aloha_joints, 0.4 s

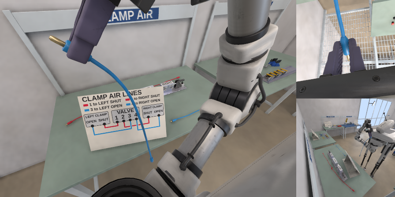R joints 72 104 -12 106 151 -109 -8, 411 -23 583, 15 61 -78, -99 6 -14, 12. Torso joints 686. Base. Head -25 43. Camera 245 -35 633, 66 -31 -68, -43 -90 0
[1.261, 1.814, -0.214, 1.855, 2.641, -1.905, -0.135, 0.11, 0.686, 0.000, 0.000, 0.000, -0.442, 0.754]

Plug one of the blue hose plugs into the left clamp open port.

[1.261, 1.814, -0.214, 1.855, 2.641, -1.905, -0.135, 0.00, 0.686, 0.000, 0.000, 0.000, -0.442, 0.754]
